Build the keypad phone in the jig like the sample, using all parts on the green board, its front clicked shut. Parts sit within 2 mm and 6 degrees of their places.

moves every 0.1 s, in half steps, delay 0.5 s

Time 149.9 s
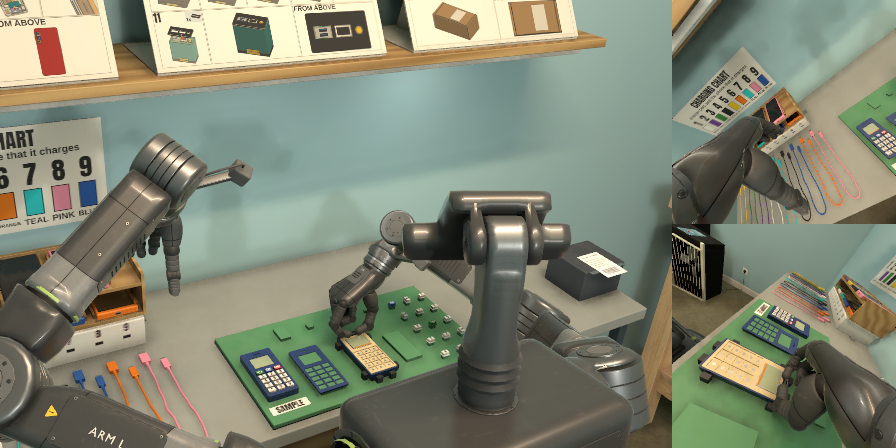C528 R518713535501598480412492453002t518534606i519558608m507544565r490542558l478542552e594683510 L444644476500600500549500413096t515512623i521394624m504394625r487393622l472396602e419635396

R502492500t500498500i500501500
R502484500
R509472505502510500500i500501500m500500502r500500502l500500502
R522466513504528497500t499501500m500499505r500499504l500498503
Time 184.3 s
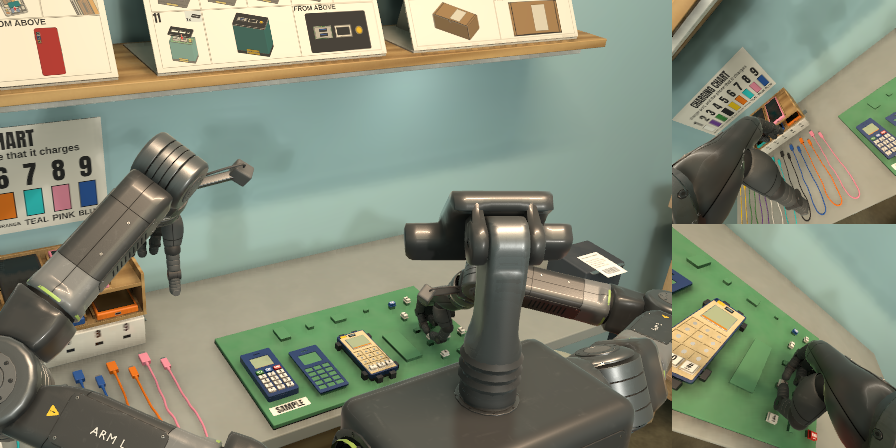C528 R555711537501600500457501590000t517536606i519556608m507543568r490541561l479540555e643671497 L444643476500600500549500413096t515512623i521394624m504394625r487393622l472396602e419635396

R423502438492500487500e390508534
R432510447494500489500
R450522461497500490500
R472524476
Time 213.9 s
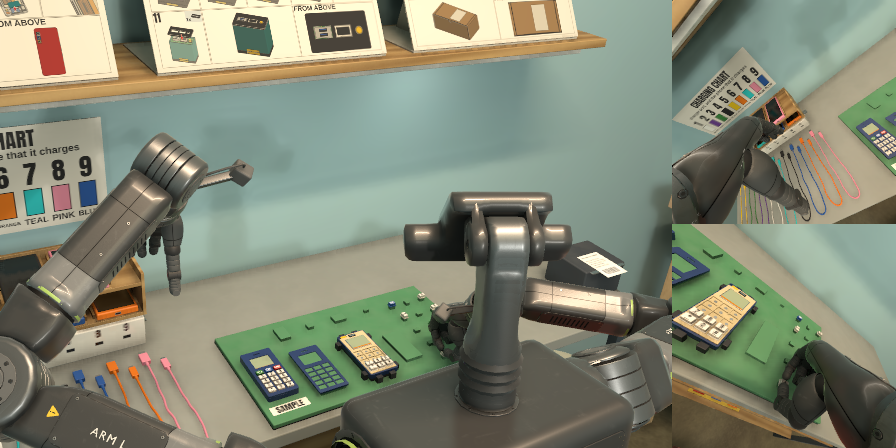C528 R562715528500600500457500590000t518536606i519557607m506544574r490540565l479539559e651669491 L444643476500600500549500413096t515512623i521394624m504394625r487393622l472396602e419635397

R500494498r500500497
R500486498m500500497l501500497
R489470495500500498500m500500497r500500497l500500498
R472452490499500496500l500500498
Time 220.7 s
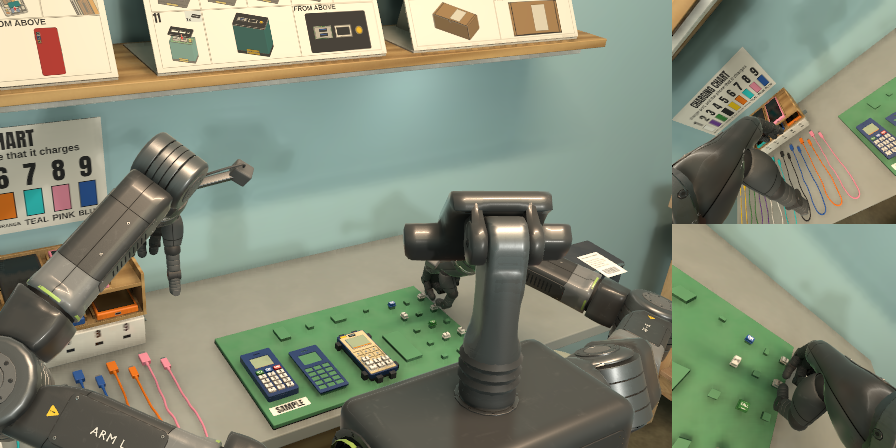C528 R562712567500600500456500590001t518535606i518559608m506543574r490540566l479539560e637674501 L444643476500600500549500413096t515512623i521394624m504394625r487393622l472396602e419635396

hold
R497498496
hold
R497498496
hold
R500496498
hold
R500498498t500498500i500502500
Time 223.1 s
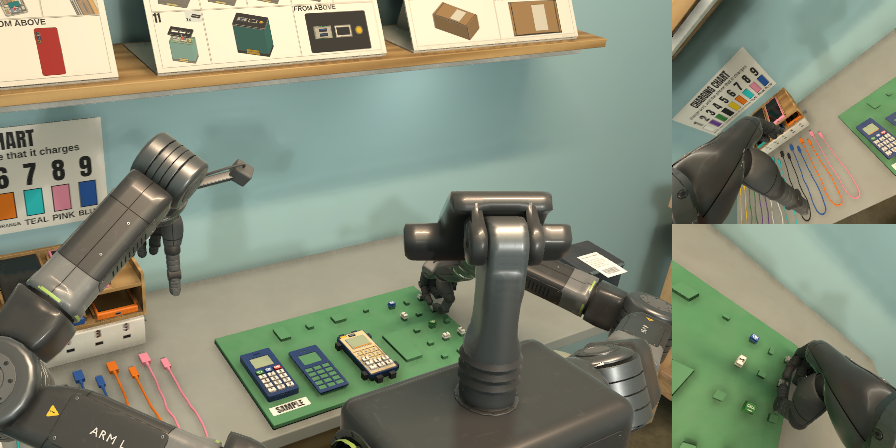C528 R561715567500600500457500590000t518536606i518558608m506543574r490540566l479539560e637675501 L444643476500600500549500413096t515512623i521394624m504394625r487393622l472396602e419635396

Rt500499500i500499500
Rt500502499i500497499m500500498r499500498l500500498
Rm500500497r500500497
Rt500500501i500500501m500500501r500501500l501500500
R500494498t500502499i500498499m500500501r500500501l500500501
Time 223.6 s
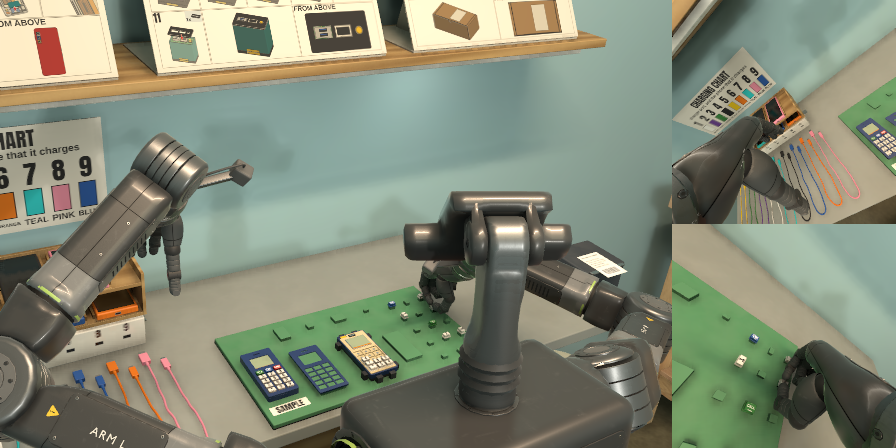C528 R561715567500600500457500590000t518536606i519557608m506543574r491540566l479539559e637675501 L444643476500600500549500413096t515512623i521394624m504394625r487393622l472396602e419635396

R500486498m500500499r500501499l500500499
R495474491t500503499i500497498m500500497r500500497
R482460474498500498500m500500497l500500497
R467456452497500494500m500500497r500500497
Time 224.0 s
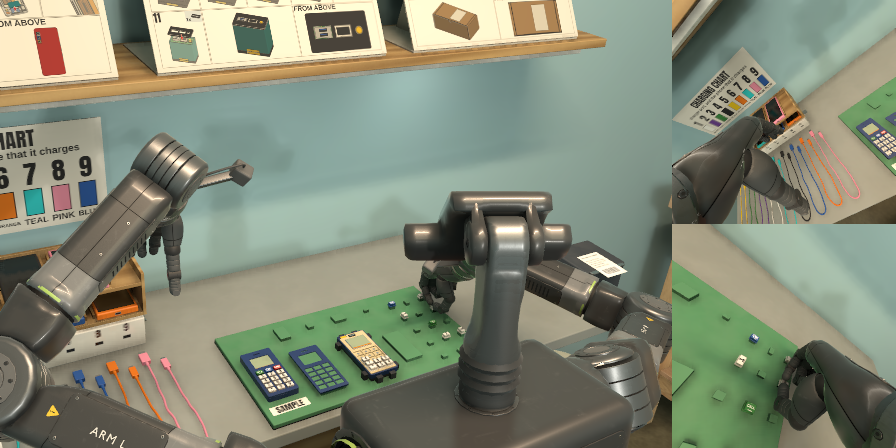C528 R561715567500600500457500590000t517536606i519556608m506544572r490540565l479539558e637675501 L444643476500600500549500413096t515512623i521394624m504394625r487393622l472396602e419635396

R449464426495500493500m500500497l500501498e474492518
R436478408495500491500r500501498e465498521
R432490405494498489500e453504525
R430496403494498489500
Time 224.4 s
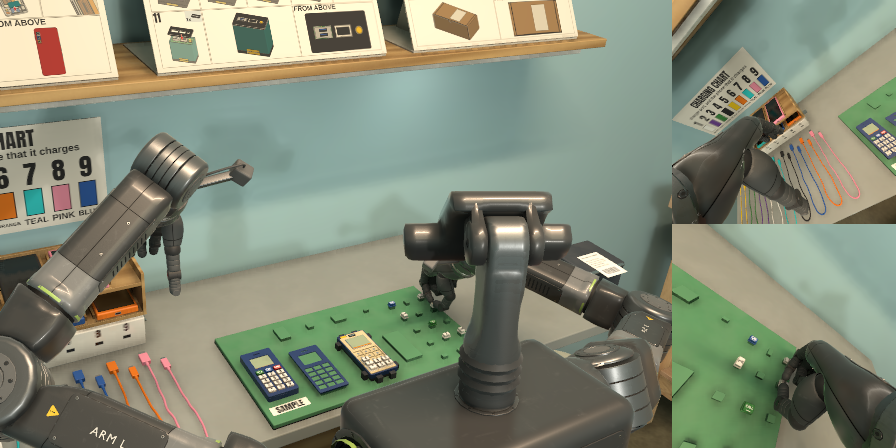C528 R561713566500600500457500590000t517536606i519556608m506544571r490541564l479539557e637674501 L444643476500600500549500413096t515512623i521394624m504394625r487393622l472396602e419635396

R432498403494500489500
R434500404494500489500
R432504403492500489500
R437510410493500491500
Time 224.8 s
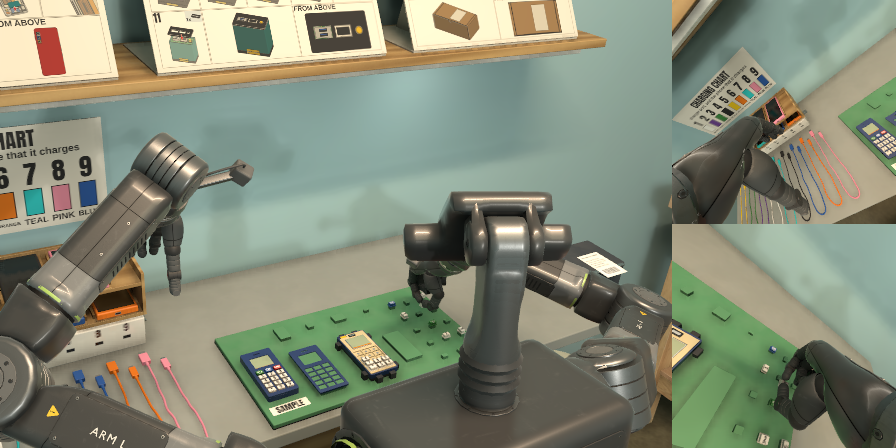C528 R552706553504600498457504590000t517536606i519556608m506544568r490541561l478540555e633673504 L444643476500600500549500413096t515512623i521394624m504394625r487393622l472396602e419635397

R452520432495500493500
R472524458
R489516479498498498500
hold
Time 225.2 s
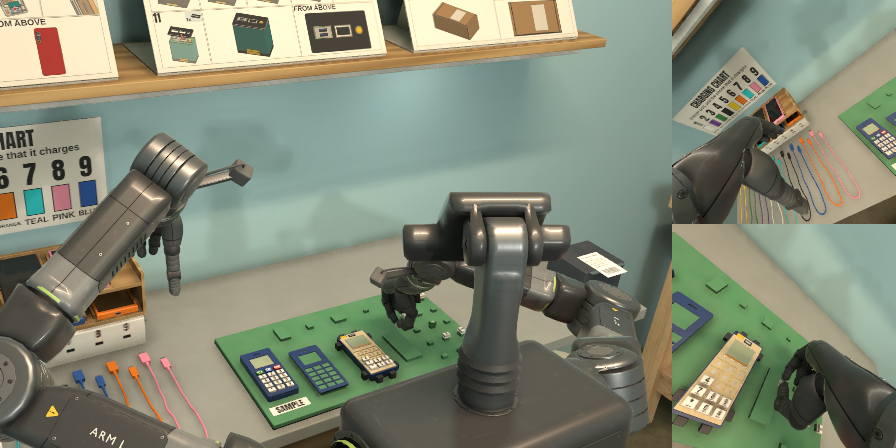C528 R538706534512599494457510590000t517536606i519556608m506544568r490541560l478540555e620676509 L444643476500600500549500413096t515512623i521394624m504394625r487393622l472396602e419635397

R502498498
hold
hold
Ri501498499
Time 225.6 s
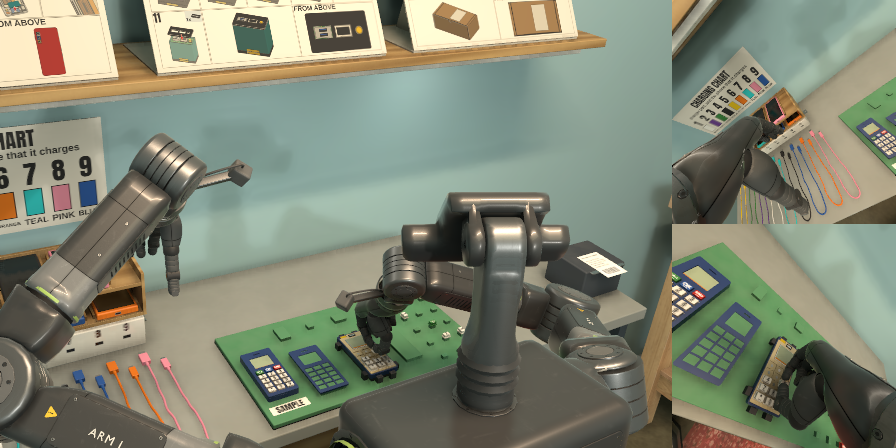C528 R528710520517598491458516589000t517536606i519556608m506544568r490541560l478540555e606680511 L444644475500600500549500413096t515512623i521394624m504394625r487393622l472396602e419635397

hold
R502498500
hold
Ri500498499
R502498500
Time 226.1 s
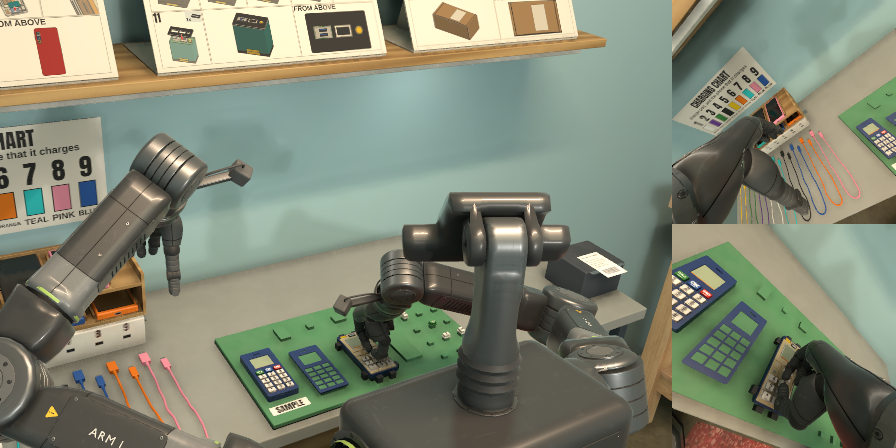C528 R528711519518598490457516589000t517536606i519556608m506544568r490541560l478540555e606680511 L444643475500600500549500413096t515512623i521394624m504394625r487393622l472396602e419635397

hold
hold
R502502500496504501500
R502506500490508501500
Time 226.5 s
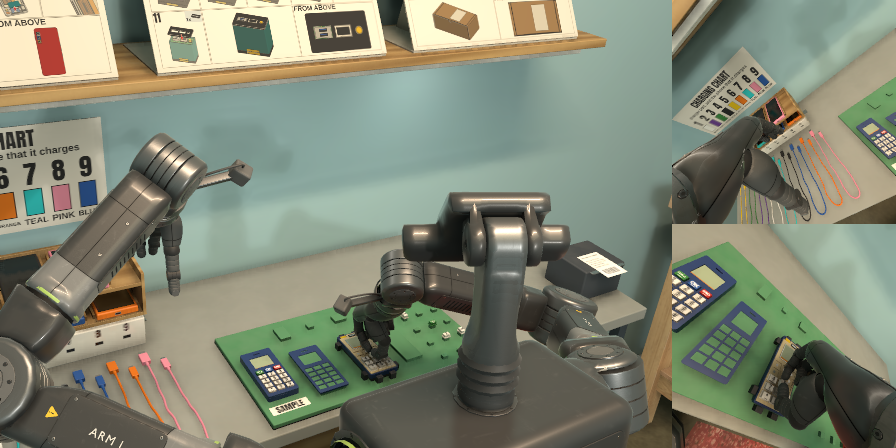C528 R528711519517598490457516589000t517536606i519556608m506544568r490541560l478540555e606680511 L444643475500600500549500413096t515512623i521394624m504394625r487393622l472396602e419635397

R502506500
R502504500
R500502498t501502498m500500501
hold
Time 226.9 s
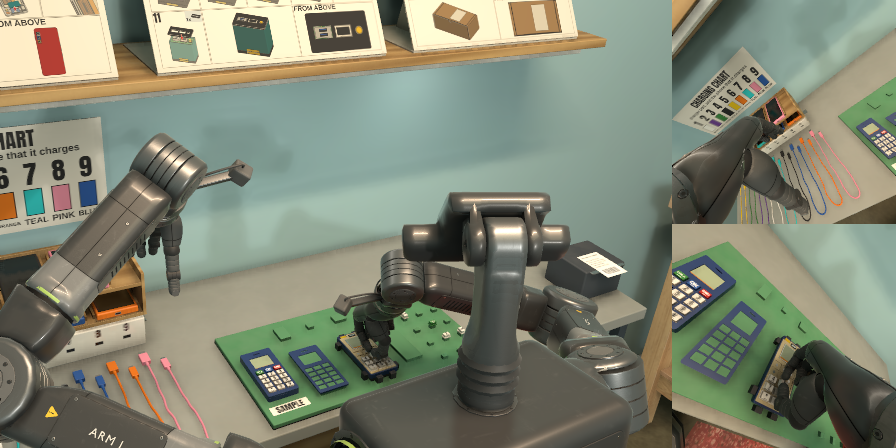C528 R528711519517598490457517589000t517536606i519556608m506544568r490541560l478540555e606680511 L444643475500600500549500413096t515512623i521394624m504394625r487393622l472396602e419635397

R500498498498500500500
R502498498498500502500
hold
Rm500500499
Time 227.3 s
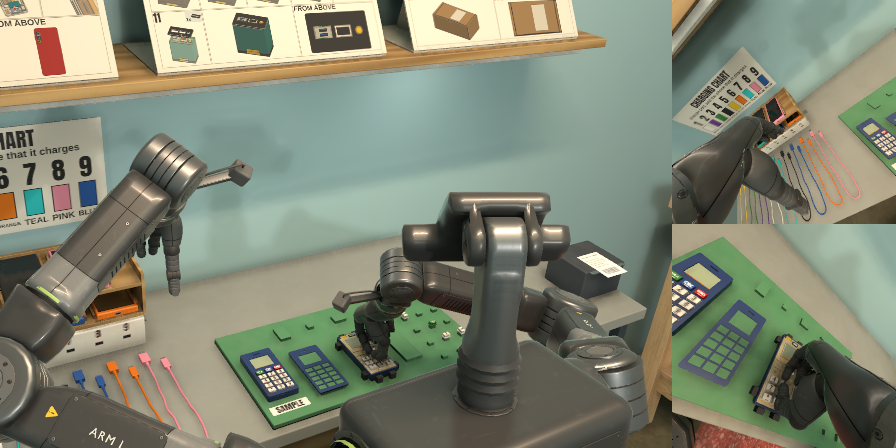C528 R528712519517598485460520589000t517536606i519556608m506544568r490541560l478540555e606681511 L444643476500600500549500413096t515512623i521394624m504394625r487393622l472396602e419635397

hold
hold
Rt500501500i500499500
Rt500500501i500499500m500500501
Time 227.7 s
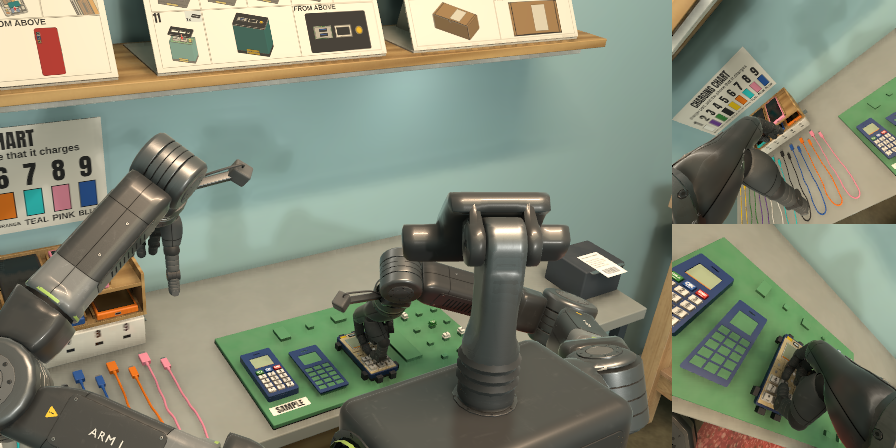C528 R528712519516598485460521589000t518536606i519556608m506544568r490541560l478540555e606681511 L444643475500600500549500413096t515512623i521394624m504394625r487393622l472396602e419635397

R500498500t500499500i500501500
R498498502t500498500i500502500
R497496505
Rt500500501i500502500m500500503r500500502l500500502
Rm500500504l501499503
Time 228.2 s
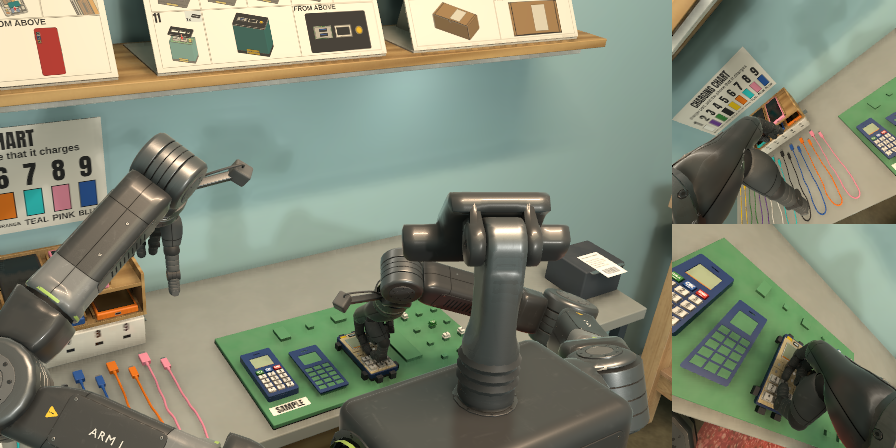C528 R528712519516598485460521589000t518536606i519556608m506544567r490541560l478540555e607681510 L444643475500600500549500413096t515512623i521394624m504394625r487393622l472396602e419635397

Rt500501500i499501500m500500504l501498503
R502492500m500500503r500500502l500499503e502490502
R502482500l500500502
R511474505500490502500r500500502
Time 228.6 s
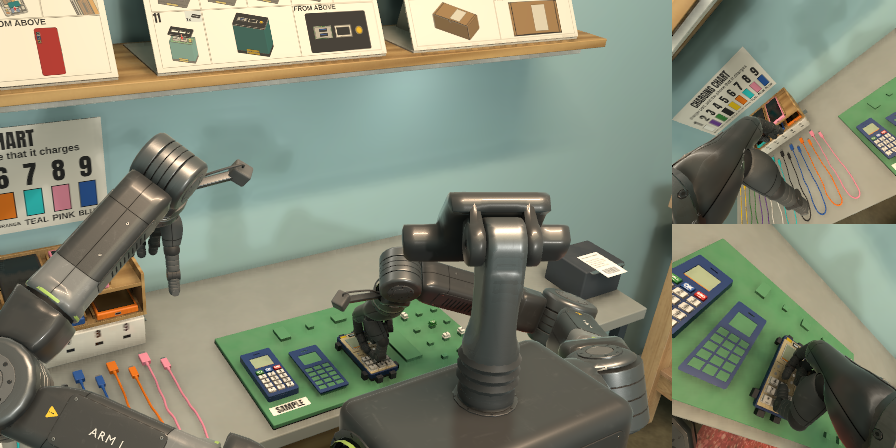C528 R527712520516598485460521589001t518534606i519558608m506544568r490541560l478540555e606681511 L444643475500600500549500413096t515512623i521394624m504394625r487393622l472396602e419635397

R528474514499474504500r500500502
R553478529499452508500m500500501
R575484542500428512500r500499501
R588490550500414514500
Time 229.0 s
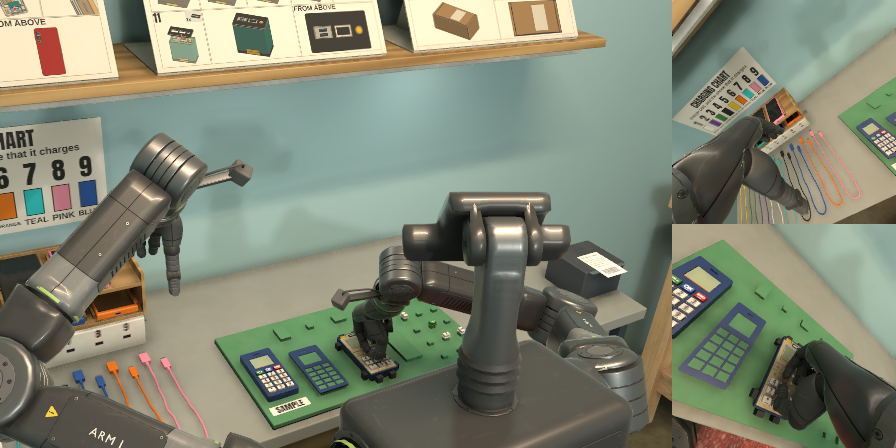C528 R527711520516598485460521589001t518535606i518559608m506543573r490541563l479539559e606680511 L444643476500600500549500413096t515512623i521394624m504394625r487393622l472396602e419635397

R590494552500414514500r500499501
R586496550500416514500
R584498549500416514500
R582500549500416514500
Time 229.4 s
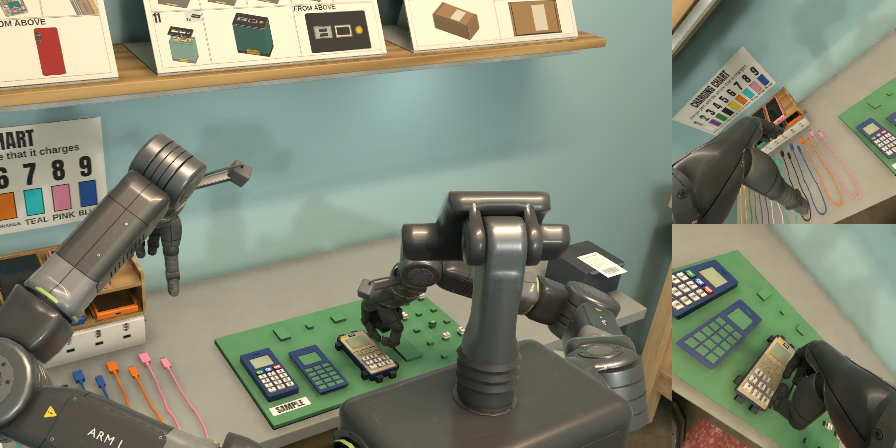C528 R534707524516598488439519577001t518535606i518559608m507543574r490541565l479539559e615677510 L444644475500600500549500413096t515512623i521394624m504394625r487393622l472396602e419635396

R586504550500416514500
R584510549500416514500
R568524539500430512500
R546534526501450508500
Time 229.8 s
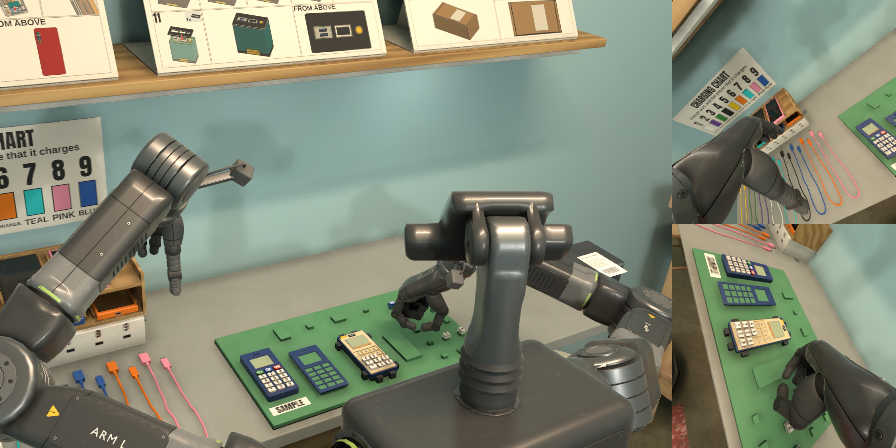C528 R551706535511599496405512529001t518535606i518559608m507543574r490540566l479539559e637673501 L444643476500600500549500413096t515512623i521394624m504394625r487393622l472396602e419635396

R524526513500472502500
hold
R500498498
hold
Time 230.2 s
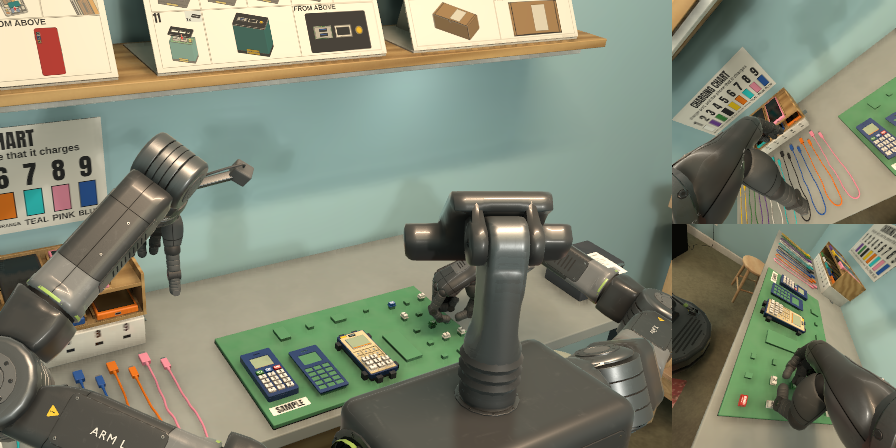C528 R568708545502600499404502472001t518535606i518559608m507543574r490540566l479539559e640673499 L444643476500600500549500413096t515512623i521394624m504394625r487393622l472396602e419635396

hold
hold
hold
hold
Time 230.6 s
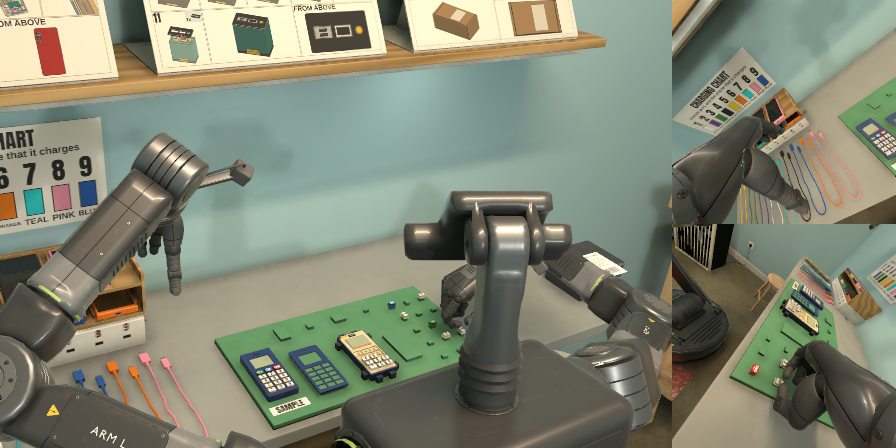C528 R572712548500600499410499456001t518535606i518559608m507543574r490540566l479539559e637675501 L444643476500600500549500413096t515512623i521394624m504394625r487393622l472396602e419635396

R497496496
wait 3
R501504494t500498500i500502499
R501510492
R501512492i500501500
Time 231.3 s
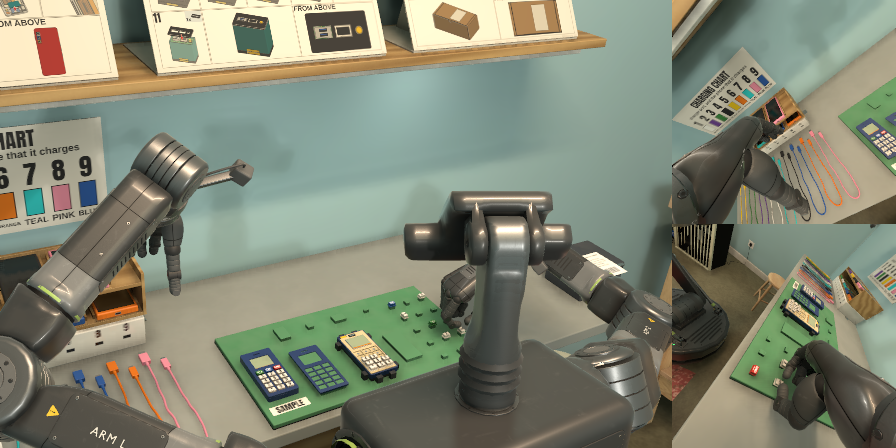C528 R572712548500600499410500456001t518535606i518559608m507543574r490540566l479539559e637675501 L444643476500600500549500413096t515512623i521394624m504394625r487393622l472396602e419635396

R501510496
hold
hold
Rt500502500i500497500
Rt500501500i500499500
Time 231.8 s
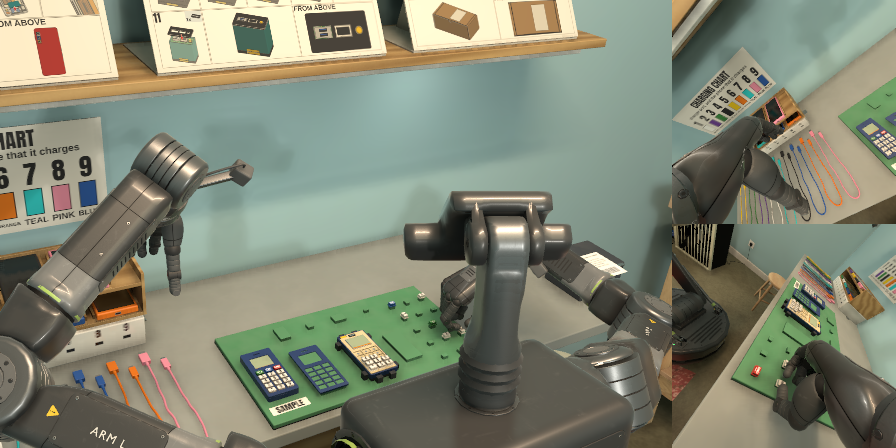C528 R572714547500600500410500456003t518534606i518561607m507543574r490540566l479539559e637675500 L444643476500600500549500413096t515512623i521394624m504394625r487393622l472396602e419635396

Rt500503499i500498499m500500497r500500498l500500498
R500500498502500500500i500498499r500500497
Rm500500497l500500497
Ri500499500m500500497r500500497
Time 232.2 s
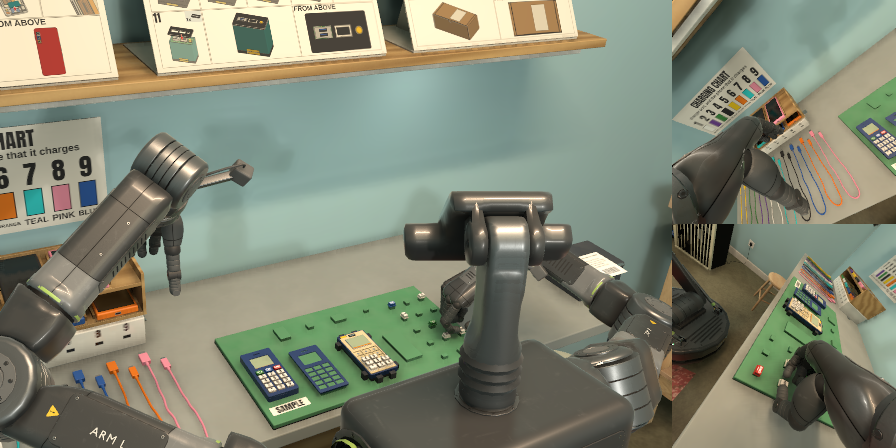C528 R572715547500600499410500456003t518534606i518560608m507543574r490540566l479539559e637676500 L444643476500600500549500413096t515512623i521394624m504394625r487393622l472396602e419635396

Rt500501500m500500497r500500497l501501498
Ri500499500m500500497l500501498
Rt500502500r499501498
hold
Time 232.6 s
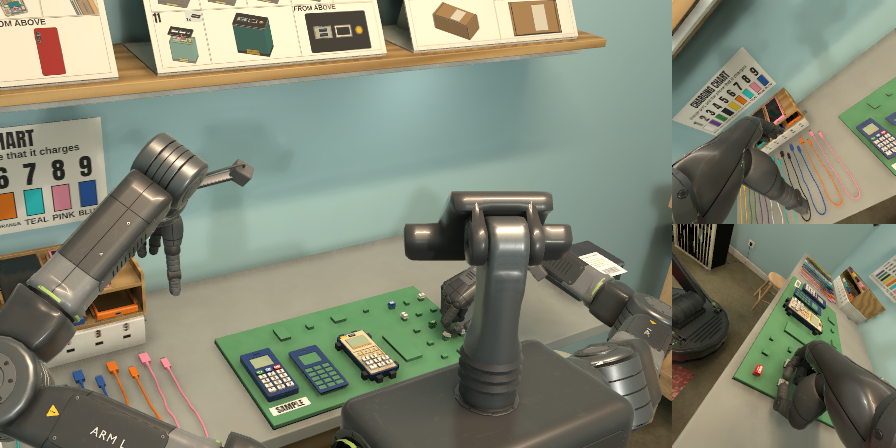C528 R572715547500600500410500456000t518536605i519557607m507543572r490540564l479539558e637676500 L444643476500600500549500413096t515512623i521394624m504394625r487393622l472396602e419635397

hold
Rt500502499
R500498498i500498500m500501499
R500490498
